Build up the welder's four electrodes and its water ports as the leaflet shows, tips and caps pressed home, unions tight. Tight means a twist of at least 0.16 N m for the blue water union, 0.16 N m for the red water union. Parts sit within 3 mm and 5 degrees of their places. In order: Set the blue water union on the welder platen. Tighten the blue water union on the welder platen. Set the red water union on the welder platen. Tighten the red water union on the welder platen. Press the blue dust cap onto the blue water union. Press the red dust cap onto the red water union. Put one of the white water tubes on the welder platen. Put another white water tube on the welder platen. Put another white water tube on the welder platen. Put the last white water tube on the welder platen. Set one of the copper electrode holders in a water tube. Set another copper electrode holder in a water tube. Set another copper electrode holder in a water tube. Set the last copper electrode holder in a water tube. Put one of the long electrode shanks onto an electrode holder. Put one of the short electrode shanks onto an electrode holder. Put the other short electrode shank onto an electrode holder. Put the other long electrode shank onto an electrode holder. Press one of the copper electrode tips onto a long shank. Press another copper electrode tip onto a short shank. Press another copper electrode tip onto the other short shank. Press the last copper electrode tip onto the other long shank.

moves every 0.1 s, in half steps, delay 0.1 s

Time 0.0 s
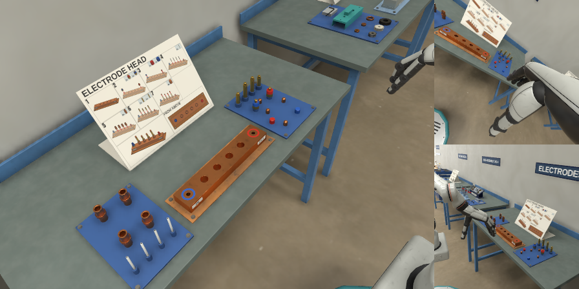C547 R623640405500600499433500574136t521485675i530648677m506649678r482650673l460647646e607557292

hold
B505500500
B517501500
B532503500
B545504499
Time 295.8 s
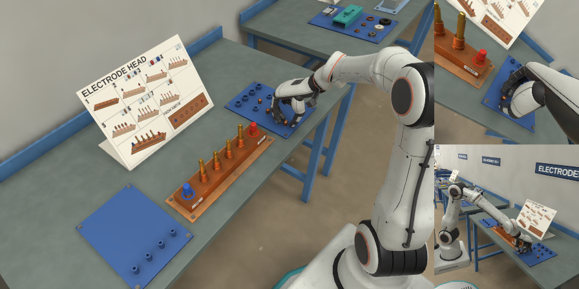C547 R552705461500600500424500565024t521544677i534588678m509588678r486557594l470555584e585590353

Rt500501500
hold
Rt501501500
hold
hold
hold
R501498498
Rt501501499
hold
hold
Rt499499501
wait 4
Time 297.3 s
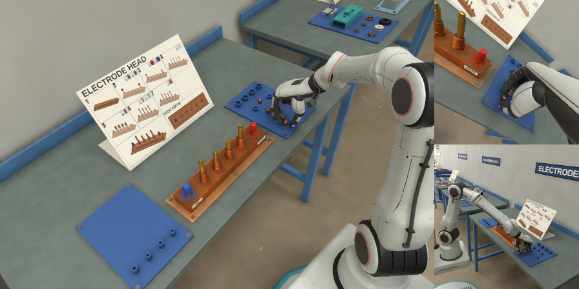C547 R552704461500600500424500565023t521544677i534588678m509588678r486557594l470555584e585590353

R498498499t500507500i500495500m500494500
hold
Rt500507500i500495500m500494500
Rt500506500i500494500m500494500
Rt500506500i500495500m500494500
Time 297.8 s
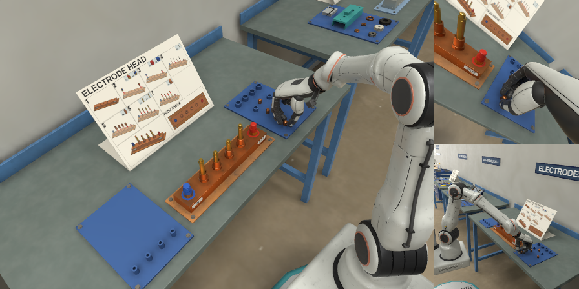C547 R552704461500600500424500565010t521551677i534583678m509582678r486557594l470555584e585590353

Rt500501499i500494499m500494499
Rt500505498i499498499m500498498r500500499
Rt501509496i499497498m500498497r500500496l500501497
R499486497t501509497i499500499m500500498l501500496
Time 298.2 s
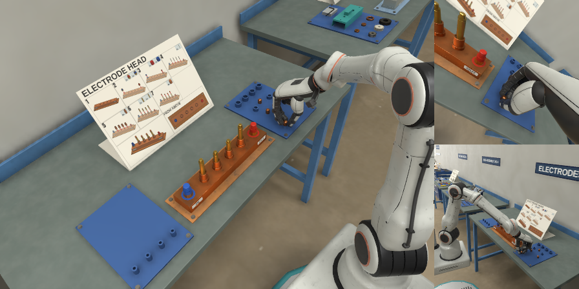C547 R552704461500600500424500565007t521552677i534580678m509579678r486557594l470555584e585590353

R498460496t501507498i499498499m500498499r500500496l501501496
R490432489r500500496l501501496
R478414479i499495499m500496499r500500496
R463412465r500501496l500501497
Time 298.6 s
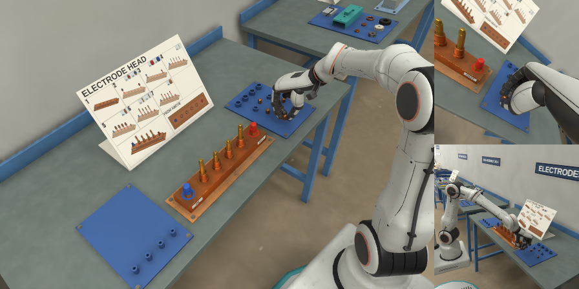C547 R550694460500600500424500565006t522554676i534582678m509580678r486557588l470557579e585589349

R449414454t500507498r500501496l500501497
R439428446r500501496l500501497
R432440439r499501496l500501497
R428450434l500501497
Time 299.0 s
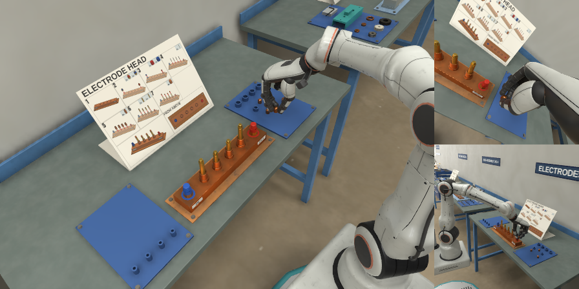C547 R539678450500600501425500566006t521553676i534581678m509580678r486558583l470558575e585586335

R426458433r499502498
R423464431
R421470430
R419474429r500502498
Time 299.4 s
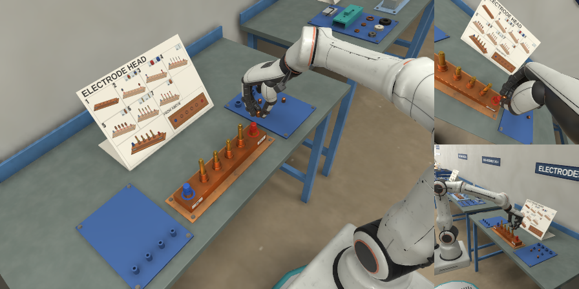C547 R522669435501600501425500566006t521553676i534581678m509580678r486559581l469559573e588586323

R421480430498500503500
R419484429
R421488430
R420492427
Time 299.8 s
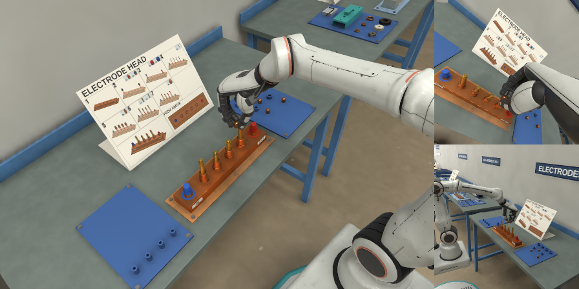C547 R505665419501600501425500566006t521553676i534581678m509580678r486561579l469559572e592587318

R422496428
R421502430
R423508434
R439516446
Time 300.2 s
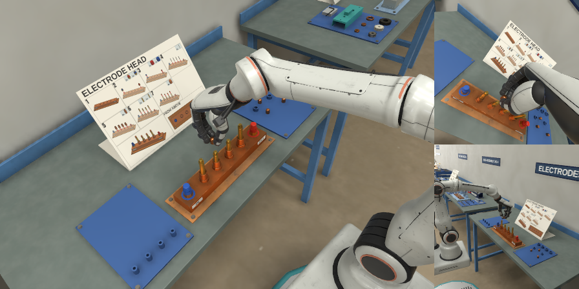C547 R488665404501600501425500566006t521553676i534581678m509580678r486561579l469559572e595587320

R464524466
R486524484
R498512496
hold
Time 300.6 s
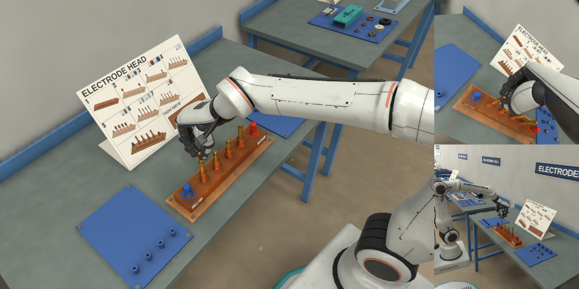C547 R481669397501600501425500566006t521553676i534581678m509580678r486561579l469559572e594587323

hold
R502498501
hold
hold
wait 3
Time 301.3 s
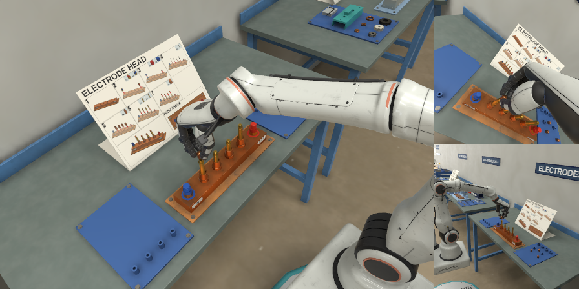C547 R481669398500600500425500566006t521553676i534581678m509580678r486561579l469559572e594587323

hold
R502508501497500501500
R503516502495500504500
R503518502
R503512502
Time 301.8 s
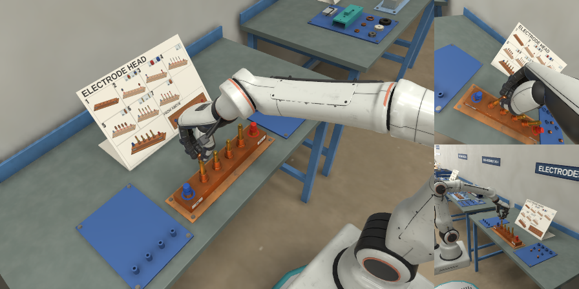C547 R481672398499600498425500566006t521553676i534581678m509580678r486561579l469559572e593587323

R502510501
R503508499
hold
hold
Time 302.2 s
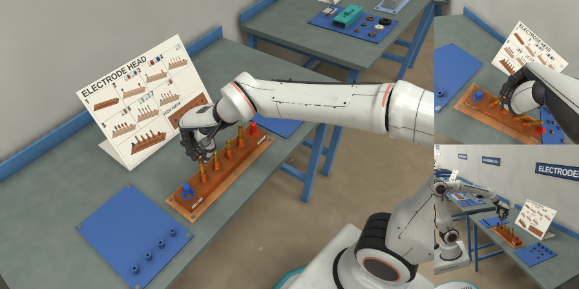C547 R481674398498600498425500566006t521553676i534581678m509580678r486561579l469559572e593587323

hold
R500508500t502513496i498493497m499494497r500500501l500500501
R500514500t503520493i498489495m499490495
R503520499t503523492i498488495m499490495
R503522499m500491496r500501499l501500500
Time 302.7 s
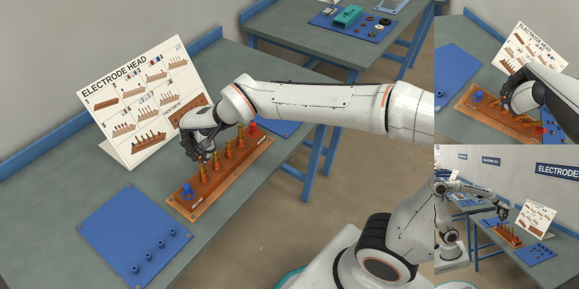C547 R481674398498600499425499566003t521554676i534580677m508578677r486561580l469559573e593587323

R503524499
R503526499i497488496l501500499
R503520499
R503518499t502522492i497490497
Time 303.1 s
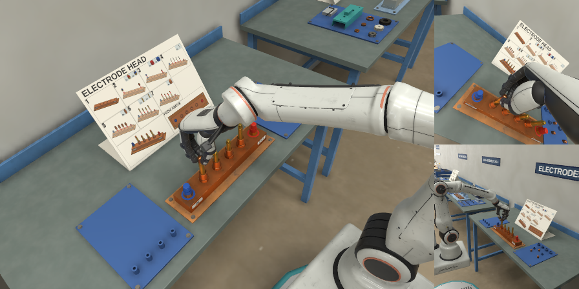C547 R481676398497600499425499566002t522555676i535580677m509577676r486561580l469559572e593587323

R503510499
R503500499
R503496499
R502492501i497488495m499490495
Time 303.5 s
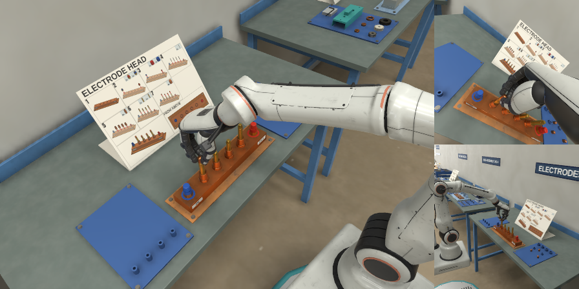C547 R481676398498600498425500566003t522556676i534581678m509578677r486561580l469559572e593587323

R502492501
hold
R501496498
hold
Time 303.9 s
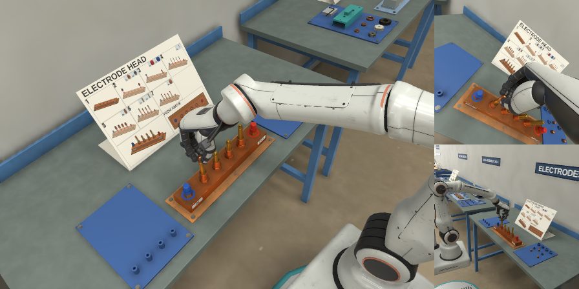C547 R481675398498600498425500566002t522556676i534581678m508577677r486561580l469559572e593587323

hold
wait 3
R502500501t501511496i498494498m500496498
R502504501500502500500t499500500i500499500m500500501
R503504499500504500500t500499500i500501500m500501500
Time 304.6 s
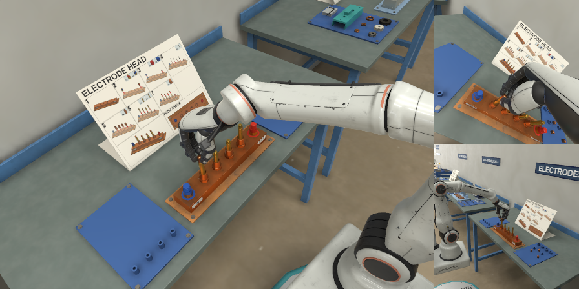C547 R481675398498600498425500566003t522556676i534582678m508577676r486561580l469559572e593587323

Rt500499500i500501500m500502500
R502498501500502500500t500499499i500502499m500503499
R502496501500504500500t500498500i500502500m500503500
R502478501t500491500i499507500m500509501r500497504l500498504
